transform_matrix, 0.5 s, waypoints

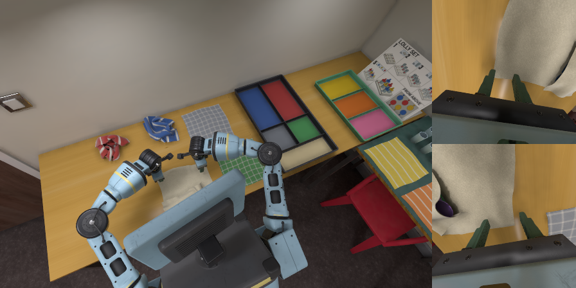R 558 -115 861, 0 0 -100, 100 0 0, 65. L 578 92 859, 0 0 -100, -100 0 0, 38. Base. Camera 133 23 1943, 41 -22 -89, -40 -91 4
right matrix: -0.002 1.000 -0.003 0.558 1.000 0.002 -0.004 -0.115 -0.004 -0.003 -1.000 0.861; gripper: 0.065
left matrix: -0.001 -1.000 -0.001 0.578 -1.000 0.001 -0.003 0.092 0.003 0.001 -1.000 0.859; gripper: 0.038
base: 0.000 0.000 0.000

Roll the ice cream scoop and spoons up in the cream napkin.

right matrix: -0.002 1.000 -0.003 0.558 1.000 0.002 -0.003 -0.116 -0.003 -0.003 -1.000 0.862; gripper: 0.056
left matrix: 0.000 -1.000 -0.001 0.578 -1.000 0.000 -0.003 0.092 0.003 0.001 -1.000 0.859
